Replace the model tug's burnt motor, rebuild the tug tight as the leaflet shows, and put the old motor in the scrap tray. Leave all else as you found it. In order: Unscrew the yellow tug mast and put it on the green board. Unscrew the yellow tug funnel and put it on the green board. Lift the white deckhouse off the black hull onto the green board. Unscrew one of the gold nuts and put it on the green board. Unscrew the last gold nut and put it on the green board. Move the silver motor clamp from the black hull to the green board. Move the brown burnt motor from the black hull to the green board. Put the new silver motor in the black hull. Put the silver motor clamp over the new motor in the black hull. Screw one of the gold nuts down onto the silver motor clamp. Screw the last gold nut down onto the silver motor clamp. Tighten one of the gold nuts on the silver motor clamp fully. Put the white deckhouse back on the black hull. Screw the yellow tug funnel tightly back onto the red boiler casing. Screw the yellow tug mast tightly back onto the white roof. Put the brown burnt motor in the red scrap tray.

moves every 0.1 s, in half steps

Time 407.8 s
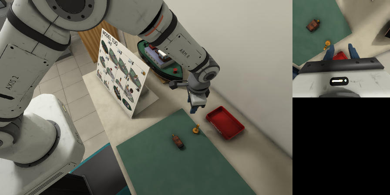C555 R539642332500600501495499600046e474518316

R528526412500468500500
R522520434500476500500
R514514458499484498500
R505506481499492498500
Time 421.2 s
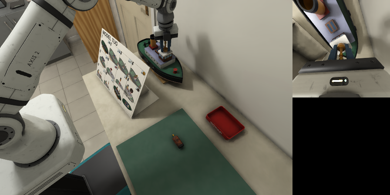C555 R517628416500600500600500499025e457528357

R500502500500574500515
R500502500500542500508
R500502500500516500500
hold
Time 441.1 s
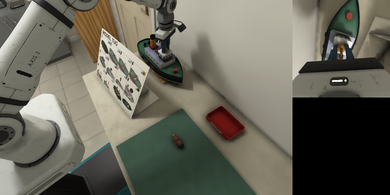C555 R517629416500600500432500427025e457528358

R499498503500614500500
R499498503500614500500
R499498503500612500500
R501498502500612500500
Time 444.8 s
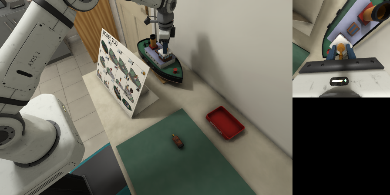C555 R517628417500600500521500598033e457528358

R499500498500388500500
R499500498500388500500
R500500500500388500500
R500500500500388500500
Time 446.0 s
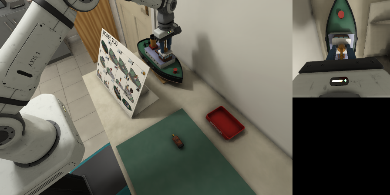C555 R517629416500600500418500443033e457528358

R498500501502388499500
R498498501502388499500
R500498500500390500500
R500500500500406500500
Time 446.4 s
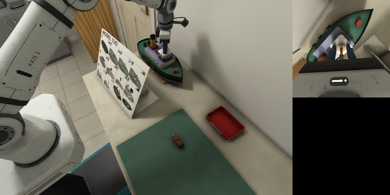C555 R517629416500600500484500401033e457528358

R500500500500426500500
R499500498500458500500
R500498500500484500500
R500500500
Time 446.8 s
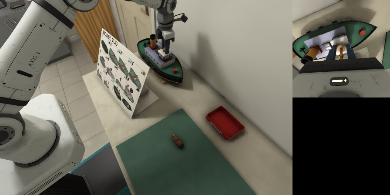C555 R517629416500600500528500404033e457528358

R500500500500500500481
hold
hold
hold
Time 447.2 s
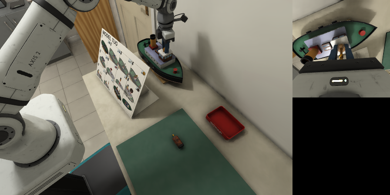C555 R517629416500600500528500404024e457528358

hold
hold
R500498500500528500500
R500498500500558500500
R500500500500586500500
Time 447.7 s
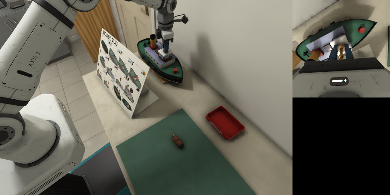C555 R517629416500600500509500400023e457528358

R500500500500604500500
R500500500500614500500
R500500500500614500500
R500500500500614500500
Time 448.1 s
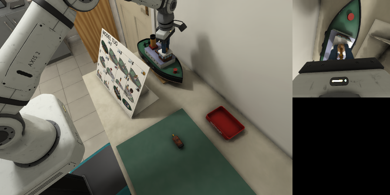C555 R517629416500600500437500422023e457528358

R501500502500616500500
R501500502500616500500
R501500502500614500500
R501500502500614500500
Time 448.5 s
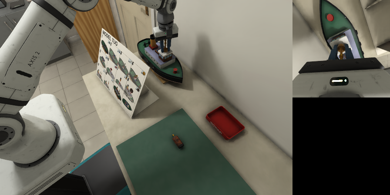C555 R517629416500600500401500483023e457528358

R501500502500616500500
R501500502500616500500
R501498502500614500500
R503500501500614500500
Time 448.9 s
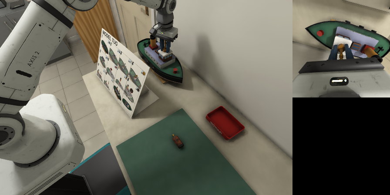C555 R516629416501600500427500568023e457528358

R503500501500614500500
R503500501501616502500
R503498501501610502500
R503500501501584502500
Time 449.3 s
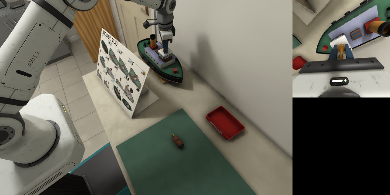C555 R516629416500600500489500599023e457528358

R503500501500556500500
R503500501500540500500
R502500499500534500500
R502500499500526500500
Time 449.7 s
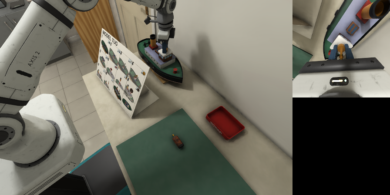C555 R516629416500600500532500595023e457528358

R502498499500518500500
R504498499500512500500
R502498499500512500500
R502498499500512500500
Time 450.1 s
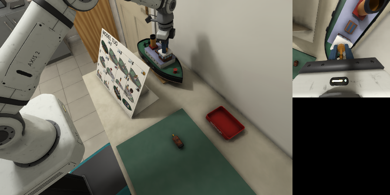C555 R516629416500600500542500591023e457528358

R502498499500512500500
R502498499500512500500
R502498499500512500500
R502498499500512500500
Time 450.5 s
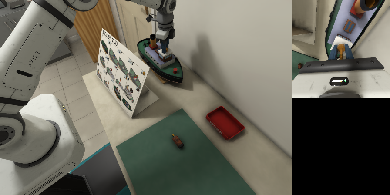C555 R516629416500600500550500587023e457528358

R500500500500496500500
hold
hold
hold
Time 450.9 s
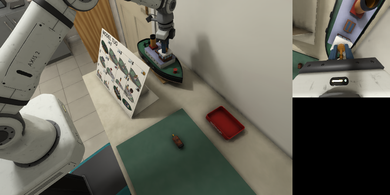C555 R516629416500600500548500587023e457528358

hold
R500500500500514500500
R500500500501528502500
R500500500501536502500
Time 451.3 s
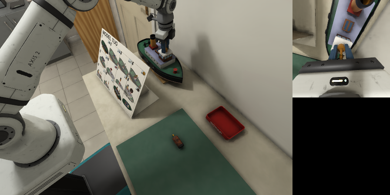C555 R516629417500600500558500581023e457528358

R500500500500534500500
R500500500500524500500
hold
hold
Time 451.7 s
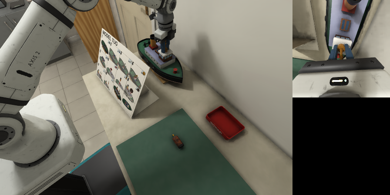C555 R516629417500600500569500573023e457528358

hold
R500500500500508500500
R500500500500516500500
R500500500500522500500
R499500498500520500500
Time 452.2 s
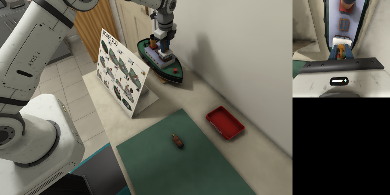C555 R516629417500600500574500568023e457528358

R499500498500514500500
hold
hold
R499500498500502500523
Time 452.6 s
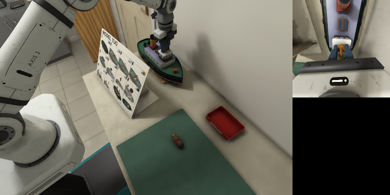C555 R516629417500600500578500562023e457528358

hold
hold
hold
hold
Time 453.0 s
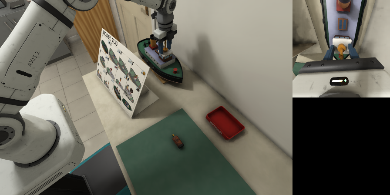C555 R516629416500600500579500562046e457528358

hold
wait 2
R500484500
R499470498
R504466488
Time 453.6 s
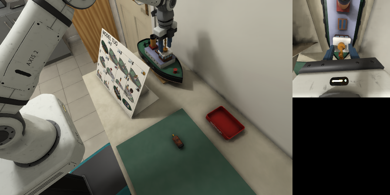C555 R516625416500600500579500562046e456526357

R510476470500500500492
R520496441501502502500
R525516415501504502500
R530528399500504500500
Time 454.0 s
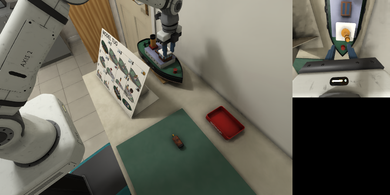C555 R520626403499600501580500560038e458522351

R530532394499504498500
R527534391
R522534389498504501500
R517532388498504501500
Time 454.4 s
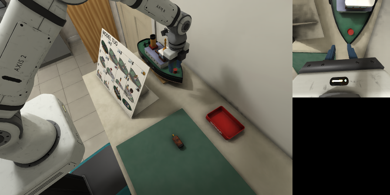C555 R525632383500600501581500558038e462518341

R513534388500504500500
R510534387500504500500
R506534386500504500500
R502534388498504501500
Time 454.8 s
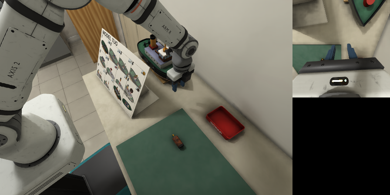C555 R527640357500600501583500556038e467515330

R496534388498504501500
R491532388500504500500
R489532387500504500500
R485532388500504500500
